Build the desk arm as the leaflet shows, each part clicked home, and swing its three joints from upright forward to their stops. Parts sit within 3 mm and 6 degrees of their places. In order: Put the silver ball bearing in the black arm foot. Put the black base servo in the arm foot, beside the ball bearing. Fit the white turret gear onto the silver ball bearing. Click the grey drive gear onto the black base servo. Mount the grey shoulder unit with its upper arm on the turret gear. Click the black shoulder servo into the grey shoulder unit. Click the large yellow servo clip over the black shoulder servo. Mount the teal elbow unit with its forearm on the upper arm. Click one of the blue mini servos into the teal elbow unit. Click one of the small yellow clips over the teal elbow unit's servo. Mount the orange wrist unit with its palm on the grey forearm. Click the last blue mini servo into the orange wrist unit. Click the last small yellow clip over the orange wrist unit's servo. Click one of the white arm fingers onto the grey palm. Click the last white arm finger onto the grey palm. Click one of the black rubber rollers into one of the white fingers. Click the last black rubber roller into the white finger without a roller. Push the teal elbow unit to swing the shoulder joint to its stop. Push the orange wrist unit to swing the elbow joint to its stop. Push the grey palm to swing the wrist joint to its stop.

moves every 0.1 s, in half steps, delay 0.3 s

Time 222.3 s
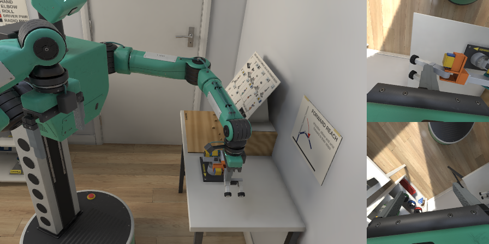C532 R442602378500600500539500592110e368587340 L554686446499600500495500600000e524617533

L499462496
L496428501
L489404514
L479392532e503442531
L467396546e501442550
L461402558e500448559
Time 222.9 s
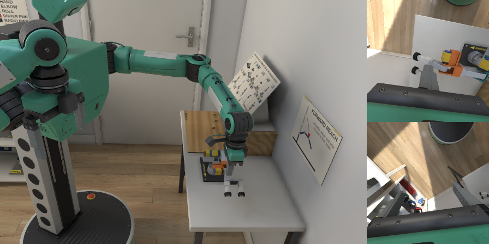C532 R443602378500600500539500592110e368587340 L554676446499600500495500600000e524613534

L460414559e498458555
L470434546
L479458530
L490480515
L496492507
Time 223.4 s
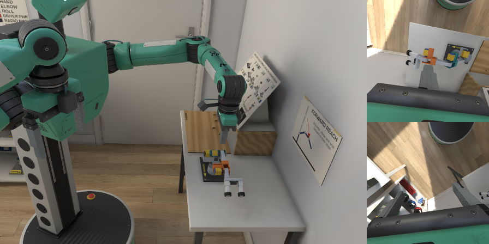C532 R442602379500600500539500592110e368587340 L545651458499600500495500600000e525599548

hold
hold
L499498501500500500540
L499498501500500500540
L500498503500500500540
L499500504500500500528
